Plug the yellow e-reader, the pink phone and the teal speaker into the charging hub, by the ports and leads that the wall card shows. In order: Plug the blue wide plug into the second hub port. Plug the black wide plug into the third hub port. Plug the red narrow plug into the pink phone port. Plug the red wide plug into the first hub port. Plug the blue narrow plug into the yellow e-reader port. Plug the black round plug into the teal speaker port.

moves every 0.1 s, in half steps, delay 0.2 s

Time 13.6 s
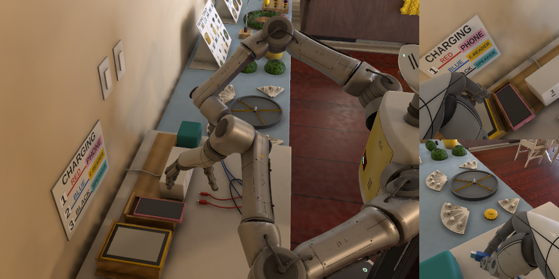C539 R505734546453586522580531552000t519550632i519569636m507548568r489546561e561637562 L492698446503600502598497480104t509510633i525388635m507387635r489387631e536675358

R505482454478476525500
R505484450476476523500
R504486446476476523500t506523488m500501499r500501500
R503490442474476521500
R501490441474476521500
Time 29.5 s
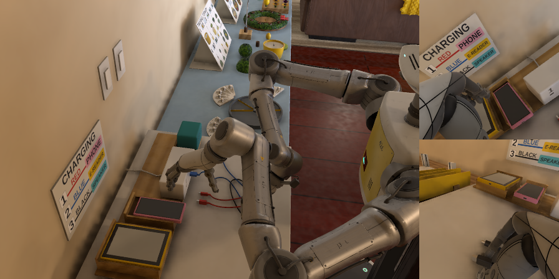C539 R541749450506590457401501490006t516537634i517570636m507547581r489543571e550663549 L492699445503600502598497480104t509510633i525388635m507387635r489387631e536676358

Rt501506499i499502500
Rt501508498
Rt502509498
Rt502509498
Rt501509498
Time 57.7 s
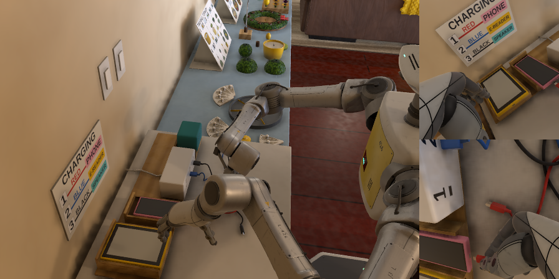C539 R493738457427511433505599512000t518549634i517568635m507548567r489547560e561700563 L490702404510599506596492473104t509510633i525388635m507387635r489387631e563670326

R494498501t501511496
R494500501t501511496
R492498502t501511496
R492498502t501511496
Rt501511496
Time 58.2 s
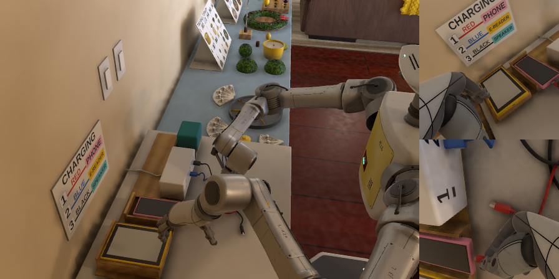C539 R491739457427511433505599511000t518549634i517568635m507548567r489547560e561701562 L490702404510599506596492473104t509510633i525388635m507387635r489387631e563670326

Rt501511495
Rt501511495
Rt501511496
Rt501511496
Rt501511496
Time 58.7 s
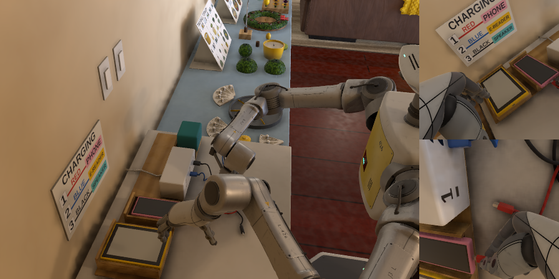C539 R490739457427511433505599511000t518549634i517568635m507548567r489547560e561700562 L490702404510599506596492473104t509510633i525388635m507387635r489387631e563670326

Rt501511496
Rt501511496
Rt501511496
Rt501511496
Rt501511496
Rt501511496
Rt501511496
Rt501511496
Rt501511496
Rt501511496
Rt501511496
Rt501511496
Rt501511496
R500498502t501514494i502485495
R498498502t501515494i502484495
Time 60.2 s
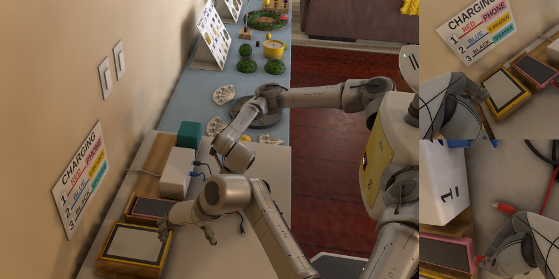C539 R490739457427511433505599511000t518549634i517568635m507548567r489547560e561701562 L490702404510599506596492473104t509510633i525388635m507387635r489387631e563670326

R494498503t502515494i503484495
R492498502t501515494
R492498502t501515494
R493498503t501515494
R493498503t501515494
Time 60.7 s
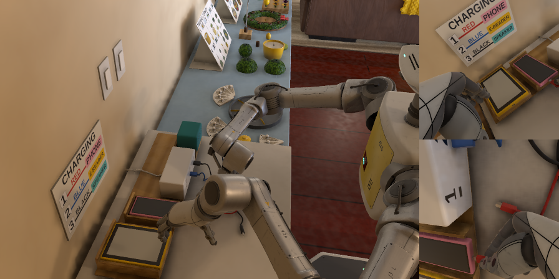C539 R488739457427511433505599511000t518549634i517568635m507548567r489547560e561700562 L490702404510599506596492473104t509510633i525388635m507387635r489387631e563670326

R493498503t501515494
R494498503t501515494
R493498503t501515494i502483495
R490498502t502519492i503480493
R486498503t502523490i504476491 L502498502
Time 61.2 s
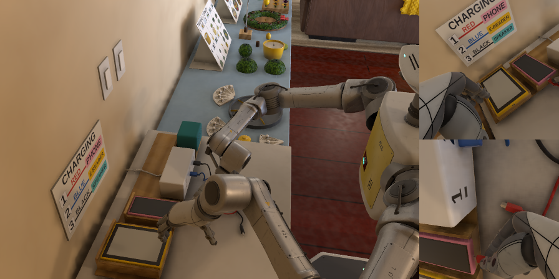C539 R486739458427511433505599511000t518549634i517568635m507548567r489547560e560700561 L490702404510599506596492473104t509510633i525388635m507387635r489387631e563670326

R484498501t503526487i505473489
R482496501t503529485i505469487
R480496502t504532482i506466484
Rt504532482
Rt504532482
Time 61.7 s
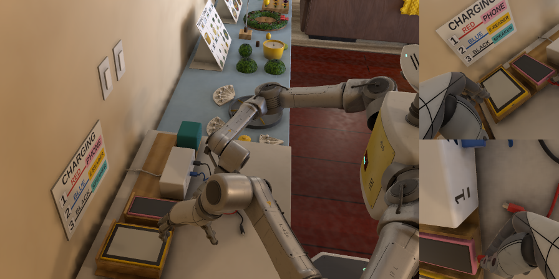C539 R486739458427512433506599511000t519551633i517568635m507548567r489547560e560700561 L491701404510599506596492473104t509510633i525388635m507387635r489387631e563670326

Rt504532482
R490498502t504532482
Rt504531482
Rt504531482
R494498503t504531482
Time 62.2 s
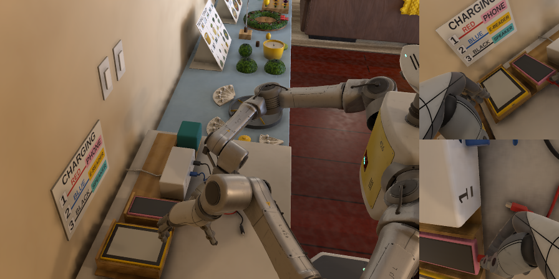C539 R484739458427511433505599511000t519551633i516568635m507548567r489547560e560700560 L491702404510599506596492473104t509510633i525388635m507387635r489387631e563671326

R498498502t504531483
R503498504t504531483
R505500503t504532482
Rt504532482
Rt504532482
Rt504532482
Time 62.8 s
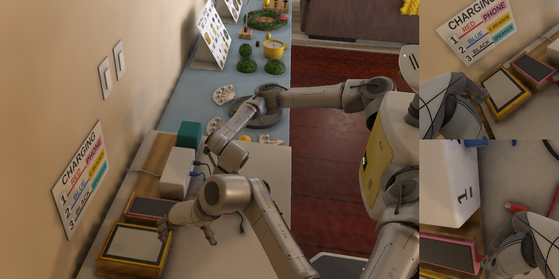C539 R485739458427511433505599511000t519551633i516568635m507548567r489547560e560700561 L490702404510599506596492473104t509510633i525388635m507387635r489387631e563670326

Rt503527486i505470487
Rt503524488i505473489
Rt500510494i502482493m500500502r500498503
Rt497489500i499497498m500500507r500497507
Rt496478501i499505500m500499508r500496508
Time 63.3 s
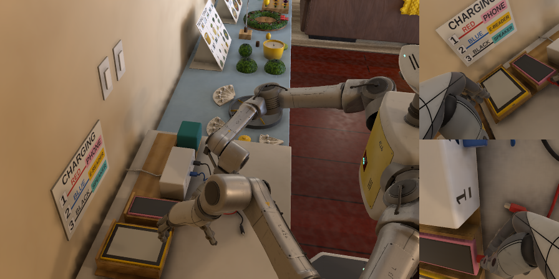C539 R485739458426511433505599511000t519550633i518568635m507548567r489547560e560700561 L490702404510599506596492473104t509510633i525388635m507387635r489387631e563670326

Rt496478501i499507501r500498508
Rt497485501i499507501r500500508
Rt499496500i500502500m500500502
Rm500500502
R502498502i500499500m500500502
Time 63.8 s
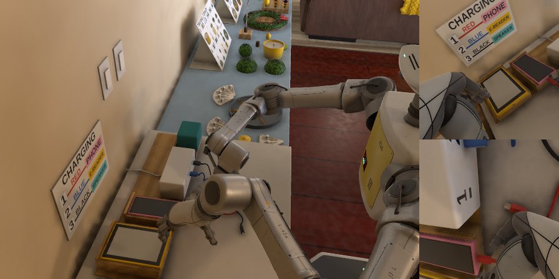C539 R485739458426511433505599511018t515527634i516574635m507547576r489543572e560700561 L490702404510599506596492473104t509510633i525388635m507387635r489387631e563670326

Rm500500502
R505496503m500500502
R512496508m500500502r500500499
R521494514m500500502
R529494521r500500498e508492521
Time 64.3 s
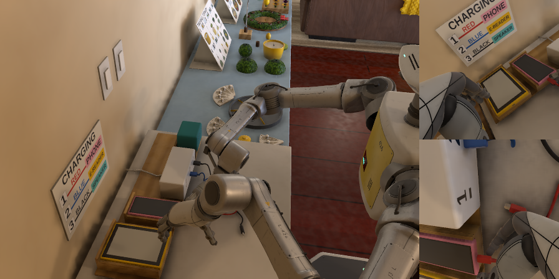C539 R485738458427511433505599511017t515527634i516574635m507547579r489543574e560700561 L490702404510599506596492473104t509510633i525388635m507387635r489387631e563670326

R536490526
R544486528
R553482530
R559476531
R559472533
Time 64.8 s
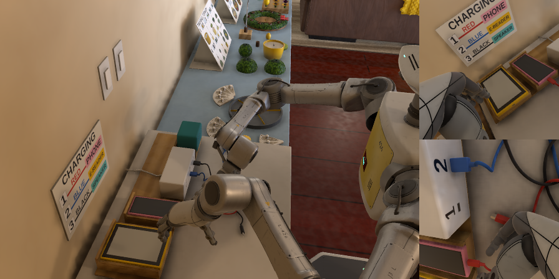C539 R494736464426511433505599511017t515527634i516574635m507547580r489543572e564698568 L490702404510599506596492473104t509510633i525388635m507387635r489387631e563670326

R559468531
R552466527
R545464520
R535468514
R520480508
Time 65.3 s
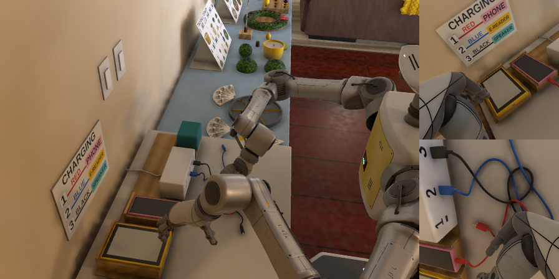C539 R508729471426511433505599511017t515527634i516574635m507547580r489543572e570696578 L490702404510599506596492473104t509510633i525388635m507387635r489387631e563670326

hold
hold
hold
Li499500500m500503500
Li497500500m499521497r499514501
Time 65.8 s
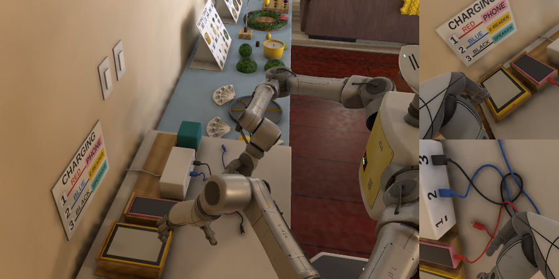C539 R511726472427511433505599511017t515527634i516574635m507547580r489543572e572694581 L490702404510599506596492473104t509510633i525388635m507387635r489387631e563670326

Li494500500m499551481r499542493
R502498502 Li493500500m500558455r500565464
Lm501540451r501551445
Lm501514466r502525454
hold
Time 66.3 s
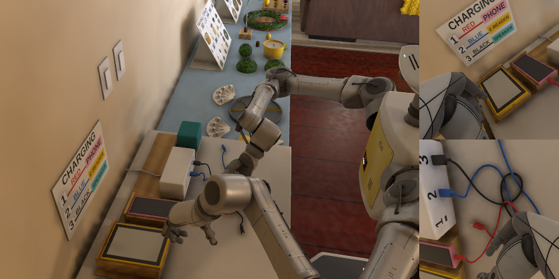C539 R511726472427511433505599511017t515527634i516574635m507547580r489543572e572694581 L490702404510599506596492473077t509510633i518388634m505447603r488446610e563670326

Lr501501493
Lr500499495
R503488507499498496500 Lr500499496
R503476516500494492500
R501460528500492490500e509450525
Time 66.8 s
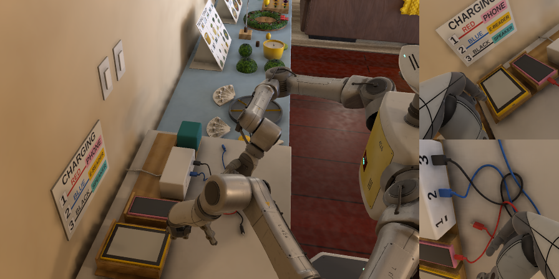C539 R511726472427511433505599511017t515527634i516574635m507547580r489543572e572694581 L490702404510599506596492473073t509510633i517389635m506453581r489457573e563670326

R503448538500492488500
R502436553500492488500
R502428565500490488500
R502424571498490488500
R504424571498490490500
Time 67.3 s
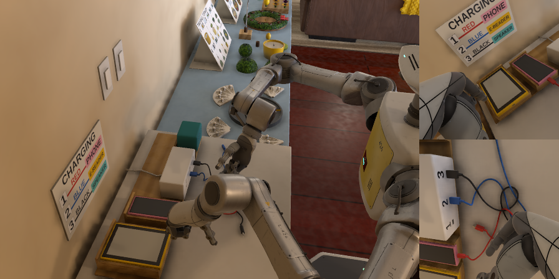C539 R512715482432519429515598512017t515527634i516574635m507547580r489543572e575682588 L490702404510599506596492473073t509510633i517389635m506453581r489456572e563671326

R502430565498490490500
R501436557500492490500
R500444551500492490500
R501450545500492490500
R501464536498492490500
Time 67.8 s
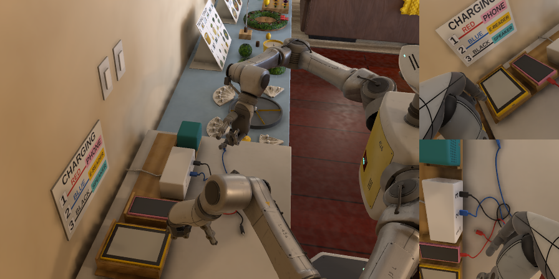C539 R512697498440525424524596513017t515527634i516574635m507547580r489543572e586671597 L490702404510599506596492473073t509510633i517389635m506453581r489456572e563671326

R501476526498492490500
R501488516498494492500
hold
hold
hold
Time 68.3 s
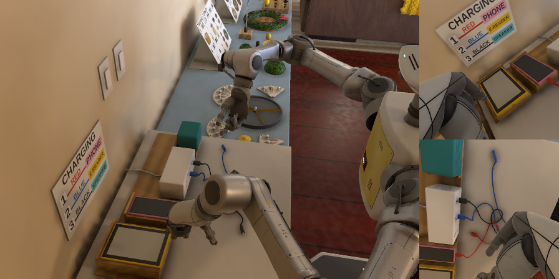C539 R512691505447529420531594514017t515527634i516574635m507547580r489543572e589669600 L490702404510599506596492473073t509510633i517389635m506453581r489456572e563671326

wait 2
L499498504
L492496510503502506500
L481494518506504511500
L471494528509506517500e486512511
L463492538512508520500e482508514
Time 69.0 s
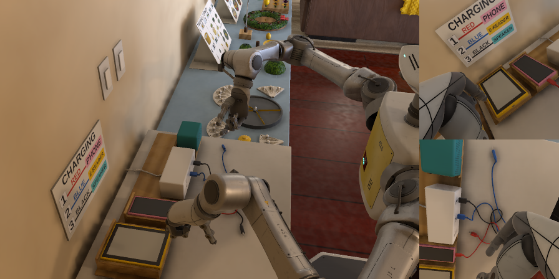C539 R512691505447529420531594514017t515527634i516574635m507547580r489543572e589669600 L490702405509599506596493472073t509510633i517389635m506453581r489456571e562671326

L457488549513510526500e481510516
L452484558516514531500e481518516
L452480568517518537500e479520518
L455476580518524541500e474522523
L463470591519528545500e471522528
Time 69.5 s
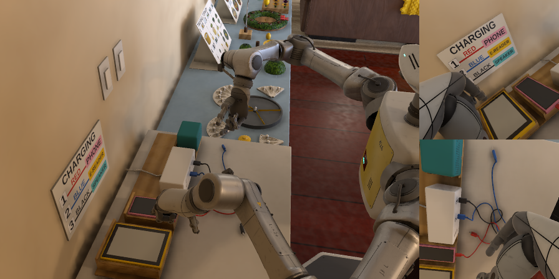C539 R512691505447529420531594514017t515527634i516574635m507547580r489543572e589669600 L478699416492598516593514465073t509510633i517389635m506453581r489456571e559673329

L474474599519534547500e473530528
L485480593516540550500e480530522
L496496572510542551500e487532517
L508514549504544550500e496534509
L528526548496552554500e499534506
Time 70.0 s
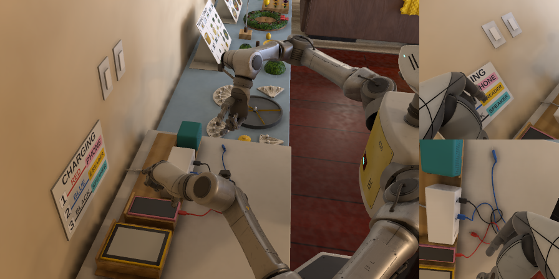C539 R512691505447529420531594514017t515527634i516574635m507547580r489543572e589669600 L468693439463586536568551448073t509510633i517389635m506453581r489456571e553678335

L562510586491566567500e484528521
L607478640484582583500
L650464674478594594500
L680474673474600599500e433482582
L700506646473604599500e434478590
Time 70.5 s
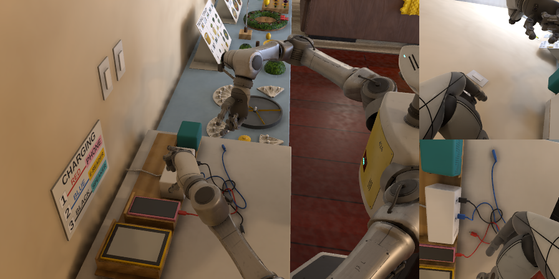C539 R512691504447529420531594514017t515527634i516574635m507547580r489543572e589669600 L478693461446563556500567426073t509510633i517389635m506453581r489456571e549684340

L703546611466606598500e439470593
L692576575462606595500e443460597
L667604539457604594500e449458602
L631622505452602591500e456454600
L589628477448598590500e462450599
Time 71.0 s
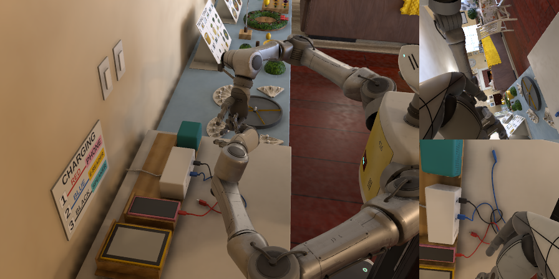C539 R512691505447529420531594514017t515527634i516574635m507547580r489543572e589669600 L527696496467540586407503462073t509510633i517389635m506453581r489456571e534677361

L548626454444592586500e470444598
L505612442441584585500e477440600
L469592435438576581500e483440593
L441564436440568579500e491440591
L421542442441560575500e496448586
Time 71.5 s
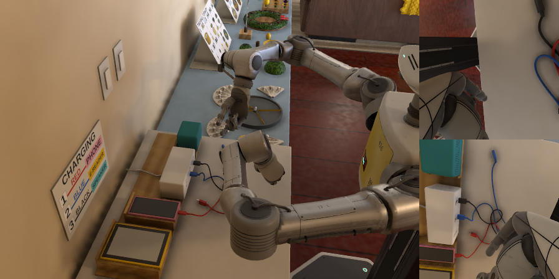C539 R512691505447529420531594513017t515528634i516574635m507547580r489543572e589669600 L549729490498563578440437549073t509510633i517389635m506453581r489456571e526665384

L409512453445552572500e500448584
L407494461448542569500e503454577
L413478470453534564500e506460570
L419466479458528557500e508464562
L430460487465522550500e508470553
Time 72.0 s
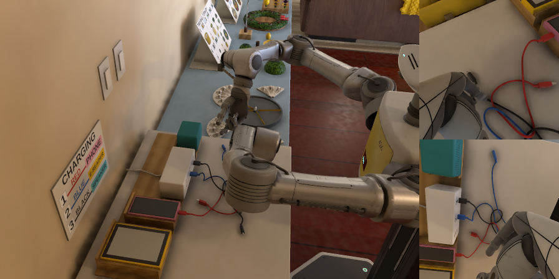C539 R512691505447529420531594513017t515527634i516574635m507547580r489543572e589669600 L529740476481587546514456589073t509510633i517389635m506453581r489456571e525651402

L444462493474516542500e508478543
L458464494478512535500e507482533
L471470498485508525500e505488526
L483480497491506518500
L491490498496502509500
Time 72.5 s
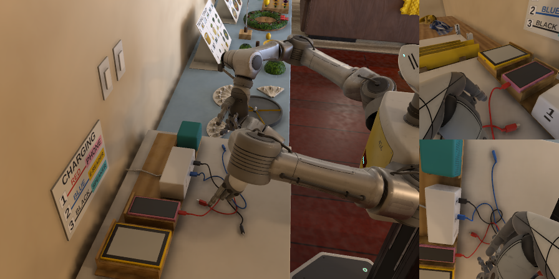C539 R512691505447529420531594513017t515527634i516574635m507547580r489543572e589669600 L511732472453584529542493590073t509510633i517389635m506453581r489456571e528644413

hold
hold
hold
hold
hold
L501498496
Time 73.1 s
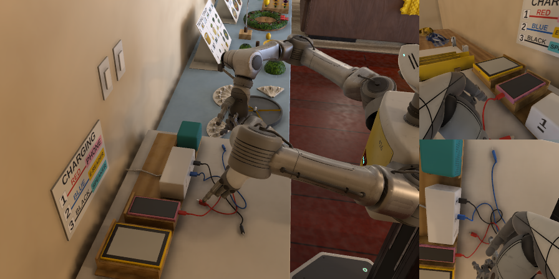C539 R512691505447529420531594513017t515527634i516574635m507547580r489543572e589669600 L508729472448581526545500589073t509510633i517389635m506453581r489456571e528642416

hold
L501498496
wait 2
L504524497t501496501i500502501
L504548497t501492501i499506501
L504562497500500502500t502490500i500509500
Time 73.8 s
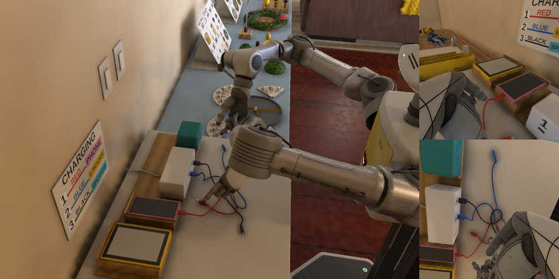C539 R512691505447529420531594513017t515527634i516574635m507547580r489543572e589669600 L508729471448581526545500589073t509510633i517389635m506453581r489456571e528642415

L502556498t502489500i500510500
L504536497t502490500i500510500
Lt502490500i500510500
Lt502490500i500511500
Lt502489500i500510500
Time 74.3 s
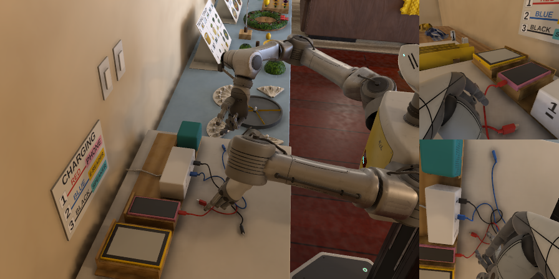C539 R512691505447529420531594513017t515527634i516574635m507547580r489543572e589669600 L508742471447581526545501589052t511496634i517402636m506453581r489456571e527651419

Lt502489500i500510500
Lt502491500i500510500
Lt501492500i499511499
Lt501493500i500511499
Lt501493500i500505500
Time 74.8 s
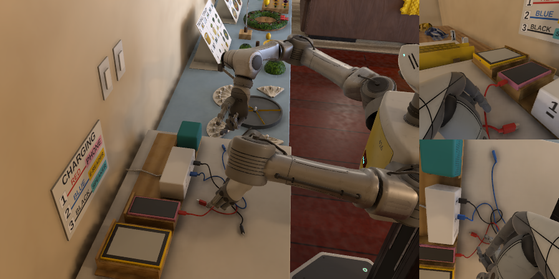C539 R512691505447529420531594513017t515527634i516574635m507547580r489543572e589669600 L508742471447581526545500589028t514480634i517419636m506453581r489456571e527651419

Lt501497500i500504500
Lt501497500
Lt501497500
Li500504499m500500499
L500500498t500501500i500501500m501500500
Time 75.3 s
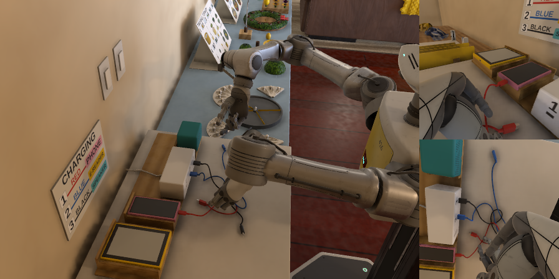C539 R512691505447529420531594513017t515527634i516574635m507547580r489543572e589669600 L508742471447581526545500589015t515472634i516428635m506453580r489456571e527651419

L491504504t500498500i500502500
L479510508500502500500t501488497i502511497m500500498r500500498
L476518511t500499500i499500500m499500500r499500500
L477522509500502500500i499497501r500500501
L483524507r500500501
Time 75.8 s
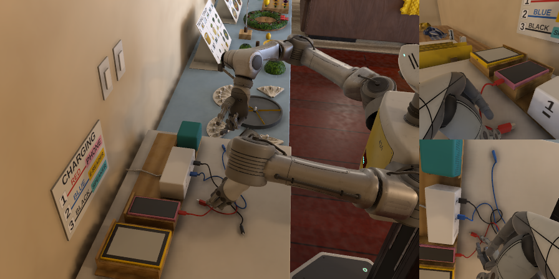C539 R512691505447529420531594513017t515527634i516574635m507547580r489543572e589669600 L505743473447581526545501589003t516464633i518436634m507453579r489456570e526652419

L489524504
L496522501
L500516498
L500508498
hold
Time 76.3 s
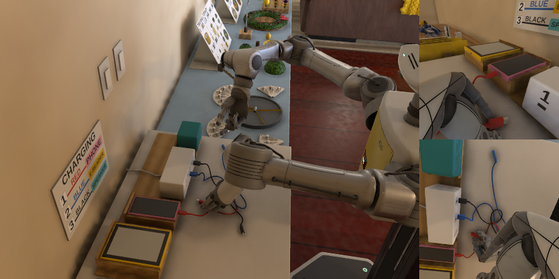C539 R512691505447529420531594513017t515527634i516574635m507547580r489543572e589669600 L502750474448581526546501589011t515469634i516431635m506453580r489456571e526657421

hold
hold
Lt503484499
Lt503483498
Lt503484498
Lt502492498
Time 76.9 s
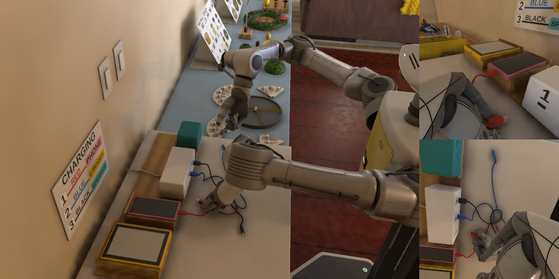C539 R512691505447529420531594513017t515527634i516574635m507547580r489543572e589669599 L502750475448581527546500589005t516463634i516431635m506453580r489456571e526658421

Lt501494499
Lt501492498
Lt502491498
Lt502490498
Lt502490497
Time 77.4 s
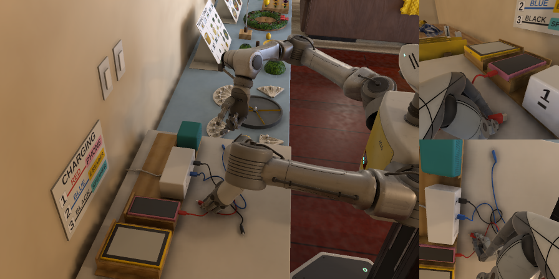C539 R512691505447529420531594513017t515527634i516574635m507547580r489543572e589669599 L502750474447581526546501589000t518453633i517431635m506453580r489456571e526658421

Lt502490497
Lt502490497
Lt502489497
Lt499500500i500505499
Lt500491495i502516495m500500497r500500497
